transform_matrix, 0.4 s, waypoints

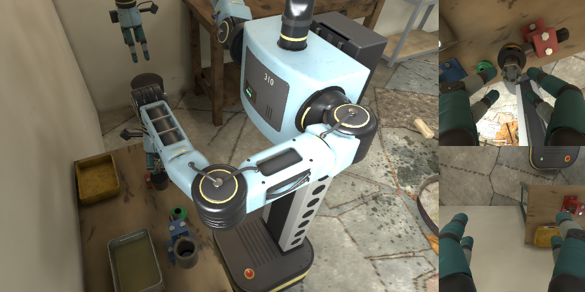R 352 -408 334, 0 0 -100, 0 100 0, 112, tips 19 -66 131, 19 66 131, -19 66 131, -19 -66 131. L 393 -50 159, 0 1 -100, -40 -91 0, 38, tips 19 27 131, 19 -27 131, -19 -26 131, -19 27 131. Base. Camera 457 494 778, -28 -63 -72, -91 41 0
right matrix: -1.000 0.000 -0.002 0.352 0.000 1.000 0.002 -0.408 0.002 0.002 -1.000 0.334; gripper: 0.112; thumb: 0.019 -0.066 0.131; index: 0.019 0.066 0.131; middle: -0.019 0.066 0.131; ring: -0.019 -0.066 0.131
left matrix: 0.915 -0.405 -0.001 0.393 -0.404 -0.915 0.006 -0.050 -0.003 -0.005 -1.000 0.159; gripper: 0.038; thumb: 0.019 0.027 0.131; index: 0.019 -0.027 0.131; middle: -0.019 -0.026 0.131; ring: -0.019 0.027 0.131
base: 0.000 0.000 0.000

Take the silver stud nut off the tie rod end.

right matrix: -1.000 0.000 -0.001 0.352 0.000 1.000 0.001 -0.408 0.001 0.001 -1.000 0.334
left matrix: 0.192 -0.981 -0.003 0.406 -0.981 -0.192 0.003 -0.039 -0.004 0.002 -1.000 0.160; thumb: 0.019 0.028 0.131
